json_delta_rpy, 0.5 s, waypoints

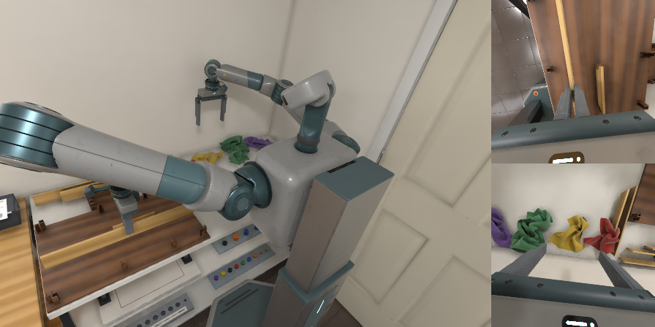R 718 -80 251, 0 0 -100, 0 100 0, 128. L 344 450 108, 2 0 -100, 100 0 2, 7. Base. Camera -352 576 855, 63 -55 -56, -59 -80 12

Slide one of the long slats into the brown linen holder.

{"right": {"position": {"x": 0.1, "y": -0.1, "z": 0.0}, "rotation": {"roll": 0.0, "pitch": -0.1, "yaw": 0.0}}, "left": {"position": {"x": -41.2, "y": -0.1, "z": -0.9}, "rotation": {"roll": -0.1, "pitch": 0.5, "yaw": -0.5}, "grip": 0.00}, "base": {"forward": 0.1, "left": 0.1, "turn_left": 0.0}}
